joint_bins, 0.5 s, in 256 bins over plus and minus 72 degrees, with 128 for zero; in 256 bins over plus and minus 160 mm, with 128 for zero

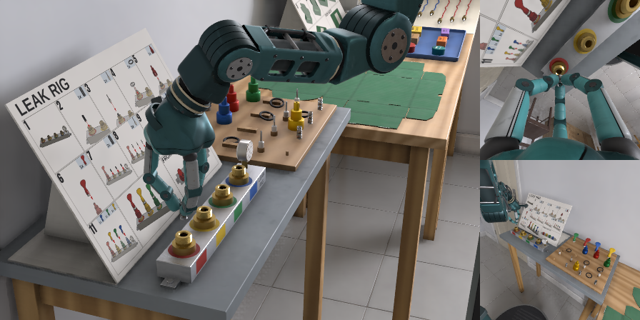R joints -41 19 85 -26 -73 -139, 457 265 97, 0 0 -100, -100 -1 0, 6, tips 0 -11 152, 9 5 152, -11 6 152. Torso joints 842. Base. Camera 262 1167 605, 11 -90 -43, -99 -12 0

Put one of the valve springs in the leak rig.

128 128 127 128 129 127 0 128 128 128 128 128 128 128 128 128 128 128 128 128
